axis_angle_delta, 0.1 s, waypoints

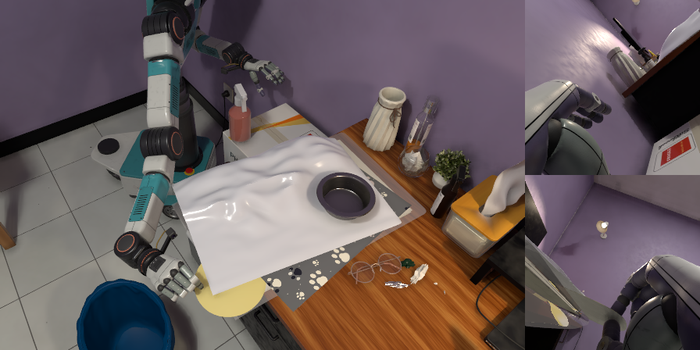R 379 -879 748, 86 -34 -37, 25 -34 91, 0, tips 17 38 104, 20 52 103, 7 33 80, -9 30 73, -18 31 64. L 398 1 664, 62 -44 -64, -53 37 -77, 93, tips 15 10 122, 21 -103 119, 4 -105 123, -13 -106 119, -28 -102 98. Camera 550 -1257 1579, -9 66 -74, 99 16 3

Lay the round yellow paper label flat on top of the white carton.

right position: -0.7 0.0 0.2; gripper: 0.0; thumb: 0.1 0.3 -0.2; index: 0.1 -0.4 -0.2; middle: 0.0 0.0 -0.3; ring: 0.0 -0.1 -0.3; little: 0.1 0.0 -0.2
left position: 0.1 0.0 0.0; rotation: 0.12 0.40 0.91 0.6
